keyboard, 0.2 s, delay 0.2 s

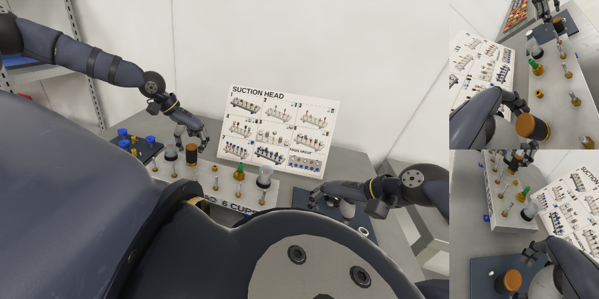R 290 405 332, 0 100 0, -52 0 85, 48, tips 15 16 125, 24 78 126, 7 78 126, -10 41 66, -21 39 60. L -80 372 556, 0 100 0, -99 0 -10, 45, tips 15 -17 124, 24 -77 126, 6 -77 125, -10 -40 66, -22 -39 59. Base. Camera 489, 5 55 83, 100 -8 0

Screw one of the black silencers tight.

L> f1 q12
